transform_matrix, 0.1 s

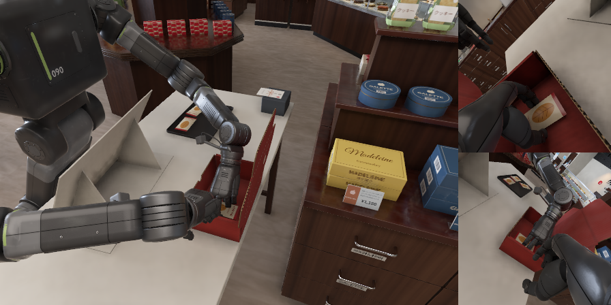R 480 -196 941, 0 11 -99, 3 99 11, 25, tips 15 19 124, 15 74 125, 6 44 75, -10 40 66, -22 39 60. L 487 -29 820, 5 0 -100, 4 100 0, 49, tips 15 -15 124, 24 -79 126, 6 -79 126, -10 -43 56, -22 -41 51. Base. Camera 667 -560 1470, -22 75 -62, 96 29 1
right matrix: -1.000 0.027 0.003 0.480 0.027 0.994 0.106 -0.196 0.000 0.106 -0.994 0.941; gripper: 0.025; thumb: 0.015 0.019 0.124; index: 0.015 0.074 0.125; middle: 0.006 0.044 0.075; ring: -0.010 0.040 0.066; little: -0.022 0.039 0.060
left matrix: -0.998 0.041 0.054 0.487 0.041 0.999 0.000 -0.029 -0.054 0.003 -0.999 0.820; gripper: 0.049; thumb: 0.015 -0.015 0.124; index: 0.024 -0.079 0.126; middle: 0.006 -0.079 0.126; ring: -0.010 -0.043 0.056; little: -0.022 -0.041 0.051
base: 0.000 0.000 0.000

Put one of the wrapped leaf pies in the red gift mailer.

right matrix: -1.000 0.027 0.003 0.480 0.027 0.994 0.105 -0.196 0.000 0.105 -0.994 0.941; little: -0.021 0.039 0.059
left gripper: 0.054; thumb: 0.015 -0.012 0.124; index: 0.024 -0.082 0.126; middle: 0.006 -0.082 0.126; little: -0.021 -0.041 0.051
